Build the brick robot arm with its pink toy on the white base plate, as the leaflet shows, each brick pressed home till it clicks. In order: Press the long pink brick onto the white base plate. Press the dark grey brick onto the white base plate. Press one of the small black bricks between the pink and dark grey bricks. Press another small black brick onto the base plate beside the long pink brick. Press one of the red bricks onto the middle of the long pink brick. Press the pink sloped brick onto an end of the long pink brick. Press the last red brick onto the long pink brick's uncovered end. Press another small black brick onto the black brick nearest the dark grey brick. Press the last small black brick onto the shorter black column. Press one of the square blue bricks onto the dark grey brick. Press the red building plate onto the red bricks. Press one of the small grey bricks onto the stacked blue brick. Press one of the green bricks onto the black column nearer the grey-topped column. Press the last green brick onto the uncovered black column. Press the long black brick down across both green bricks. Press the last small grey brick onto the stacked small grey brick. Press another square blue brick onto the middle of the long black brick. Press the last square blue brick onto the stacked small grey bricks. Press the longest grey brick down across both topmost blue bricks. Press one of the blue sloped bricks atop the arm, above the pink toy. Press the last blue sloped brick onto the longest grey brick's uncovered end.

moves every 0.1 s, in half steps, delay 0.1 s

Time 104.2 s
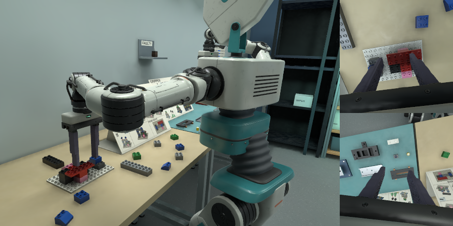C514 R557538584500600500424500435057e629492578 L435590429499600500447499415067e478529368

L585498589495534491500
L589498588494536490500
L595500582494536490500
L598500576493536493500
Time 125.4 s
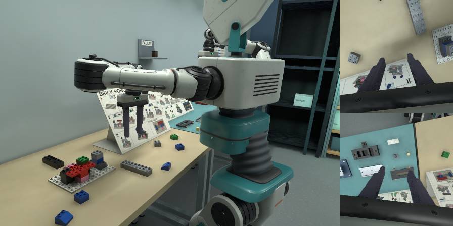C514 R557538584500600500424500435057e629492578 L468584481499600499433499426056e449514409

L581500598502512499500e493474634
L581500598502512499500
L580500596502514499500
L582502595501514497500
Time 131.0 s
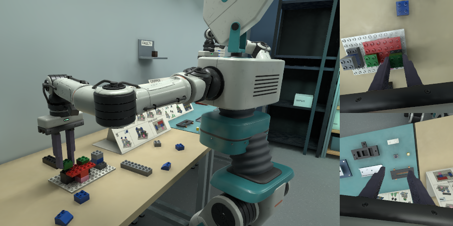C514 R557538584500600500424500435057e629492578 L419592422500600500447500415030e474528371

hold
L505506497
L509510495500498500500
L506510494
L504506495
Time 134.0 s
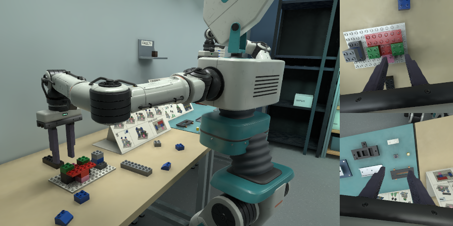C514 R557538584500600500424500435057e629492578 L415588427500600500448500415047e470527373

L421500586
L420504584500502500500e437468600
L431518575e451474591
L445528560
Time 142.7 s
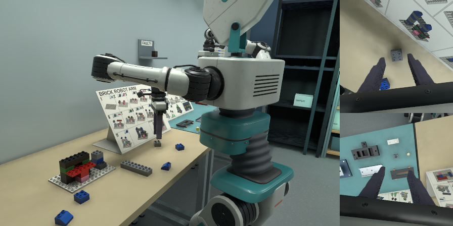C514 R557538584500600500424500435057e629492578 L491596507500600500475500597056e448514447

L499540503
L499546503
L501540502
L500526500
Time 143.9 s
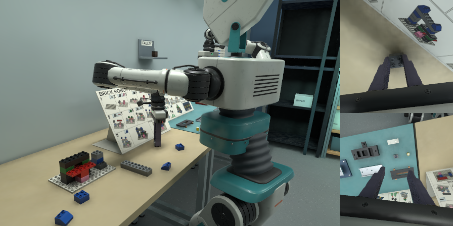C514 R557538584500600500424500435057e629492578 L491607508500600500475500597030e448519449

L497458495500498500500
L486432485500490500500e498464473
L472416470500482500500e495456447
L451424448500474500500e493466413
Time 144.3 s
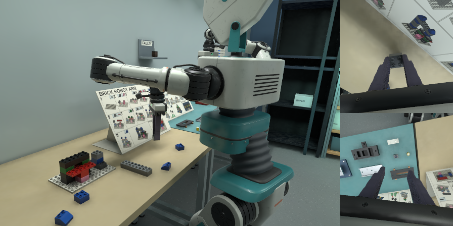C514 R557538584500600500424500435057e629492579 L488593504500600501468499595030e447512442

L434442428498468501500
L425462417497466499500
L421480410497466499500
L418492409498466501500
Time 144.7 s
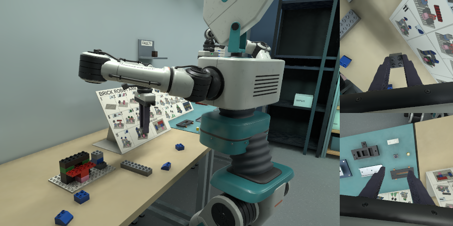C514 R557538584500600500424500435057e629492578 L474584490500600501449500586030e446511423

L416498409498464501500
L416502409498464501500
L416502409498466501500
L417504410498466501500
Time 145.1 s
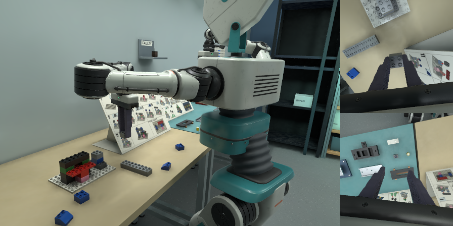C514 R557538584500600500424500435057e629492578 L457583470501600501428500569030e453517397

L419506411498468501500
L430508421498478501500
L442510437497486502500
L464516461
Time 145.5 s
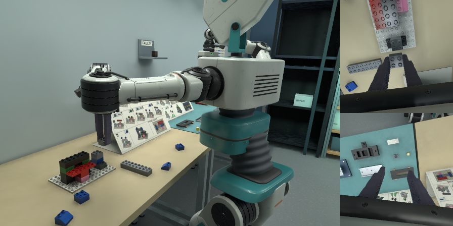C514 R557538584500600500424500435057e629492578 L441584452501600501416500554030e463523381

L481520481498498501500
L492514491
L498506497
hold
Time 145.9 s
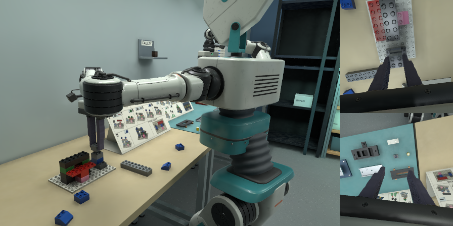C514 R557538584500600500424500435057e629492578 L437588448500600500415500552030e465524379

L501500502
hold
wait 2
L501500502
hold
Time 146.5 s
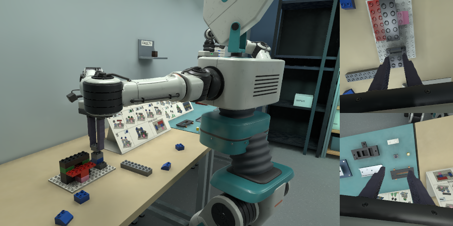C514 R557538584500600500424500435057e629492578 L437588448500600500415500552030e465524379

hold
hold
L497506499500498500500
L494514499
L499512498500498500500
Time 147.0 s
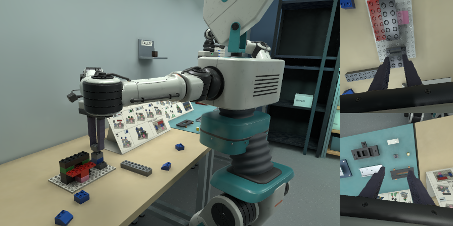C514 R557538584500600500424500435057e629492578 L437588448500600500414500552030e465524379

hold
L500502500
L496502505
L498502501
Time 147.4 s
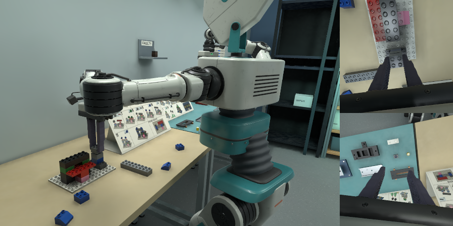C514 R557538584500600500424500435057e629492578 L437590448500600500414500551030e465524379

L501504494
L501508494
L499514498
L500520500
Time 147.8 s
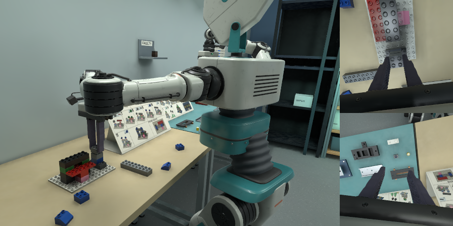C514 R557538584500600500424500435057e629492578 L436590448500600500414499551030e465524378

L500522500
L500522500
hold
hold
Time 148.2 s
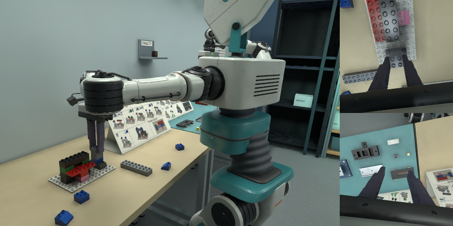C514 R558538584500600500424500435057e629492578 L436591448500600500414500551030e465523379

L500512500
L499504503500500500514
L499504503500500500513
hold
hold
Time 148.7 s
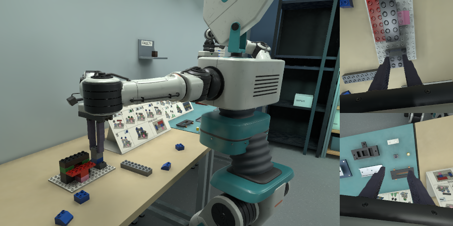C514 R557538584500600500424500435057e629492578 L436591449500600500414500551030e465524379

hold
hold
L500496500
L500480500
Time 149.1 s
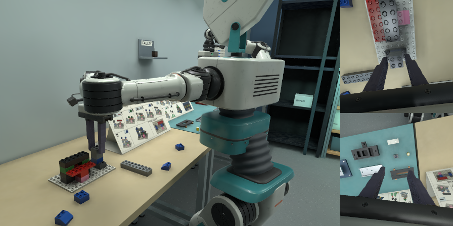C514 R557538584500600500424500435057e629492578 L436591449500600500414500551043e465524379

L501464494500500500513
L502456473e517512485
L502458447500502500500e534522467
L507470416500504500500e553534453
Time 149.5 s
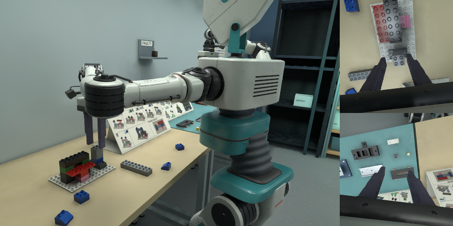C514 R557538584500600500424500435057e629492578 L437583445499600500414499551056e466524377

L508482394499506498500e570534443
L509496384499506498500e583516440
L509504384499504498500e588488444
L508518387497504499500e587482451
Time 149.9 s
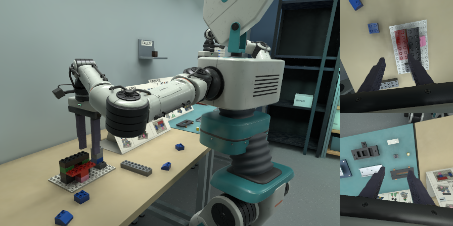C514 R557538584500600500424500435057e629492578 L438580422500600501416500555056e481530366

L505532394498504501500
L504552415498504501500
L503562444500504500500
L503556470
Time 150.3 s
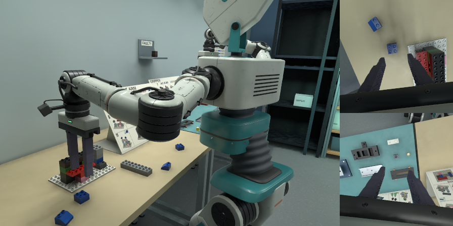C514 R557538584500600500424500435057e629492578 L440589402500600501418500557056e498529357

L502540487
L501522497498500501500
hold
hold
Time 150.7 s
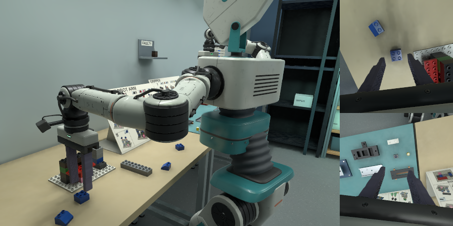C514 R557538584500600500424500435057e629492578 L440596399500600500418500558056e502529356

hold
L500518500e497506502
L500538500e497508502
L498544501500502500500e498508501
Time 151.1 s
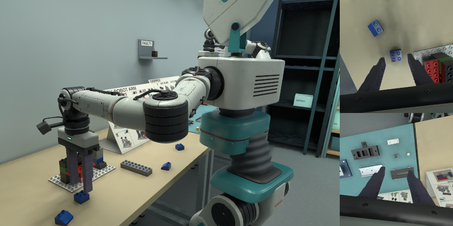C514 R557538584500600500424500435057e629492578 L440600399500600500418500558056e501530356

L498538501
L500526500
L502514499500500500460
L500506500500500500460
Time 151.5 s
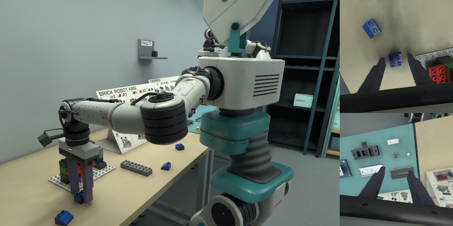C514 R557538584500600500424500435057e629492578 L440606399500600500419500559056e501530356

L500502500500500500460
L500500500500500500460
L500498500500500500469
hold
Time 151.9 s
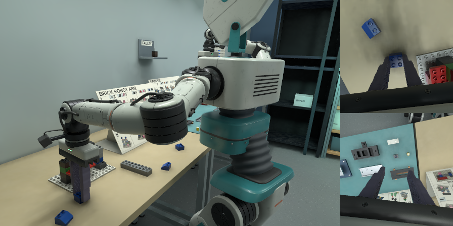C514 R557538584500600500424500435057e629492578 L440606399500600500419500559030e501530356

L500496500
L500482500
L501460502500498500500
L495426508e494496501
